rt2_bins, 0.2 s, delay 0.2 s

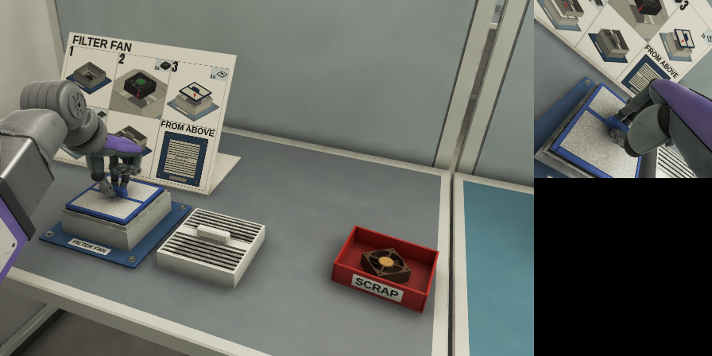R 655 149 79, 1 -1 -100, 100 5 1, 7, tips 15 36 122, 24 58 122, 7 58 123, -8 28 64, -17 31 56. Base. Camera 112 -354 514, 81 31 -50, 38 -92 5

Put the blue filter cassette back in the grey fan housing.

0 128 128 124 128 128 128 255 128 127 128 128 130 128 128 129 128 128 128 128 128 128 128 128 128 128
